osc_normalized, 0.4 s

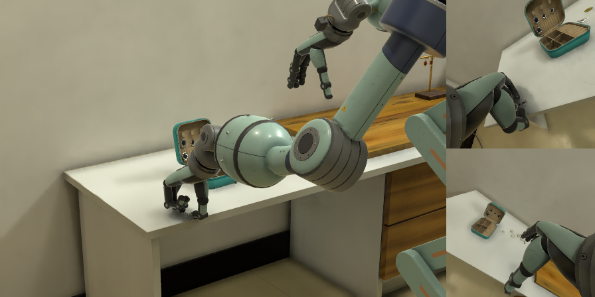R 536 85 655, 0 0 -100, 100 0 0, 96, tips 15 -12 123, 21 106 124, 4 106 125, -13 107 122. L 549 392 423, 0 0 -100, -97 -25 0, 12, tips 17 -28 107, 17 -66 108, 6 -44 74, -10 -40 66. Camera -653 1121 1046, 78 -53 -32, -56 -83 0

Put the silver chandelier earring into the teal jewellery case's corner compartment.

[0.000, 0.000, 0.000, 0.000, 0.000, 0.000, -1.00, 0.000, 0.000, 0.000, 0.000, 0.000, 0.000, 0.000, 0.000, 0.000, 0.000, 0.000, 0.000, 0.000, 0.000, 0.000, 0.000, 0.000, 0.000, 0.93, 0.000, -0.026, 0.000, 0.005, 0.047, -0.001, 0.000, 0.000, 0.000, 0.000, 0.000, 0.000]
